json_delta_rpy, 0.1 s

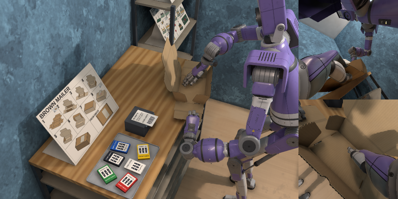R 391 -58 845, -30 -12 -95, 86 38 -32, 30, tips 55 104 74, 27 144 97, 4 154 102, -18 145 97. L 339 207 839, 21 -90 -38, -8 37 -93, 0, tips 14 -40 124, 17 -52 124, 4 -53 125, -12 -52 121. Base. Camera 67 1389 2067, 30 -66 -68, -91 -41 0

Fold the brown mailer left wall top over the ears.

{"right": {"grip": 0.16}, "left": {"position": {"x": 0.5, "y": -1.9, "z": 5.6}, "rotation": {"roll": 2.5, "pitch": 0.6, "yaw": -0.1}}}
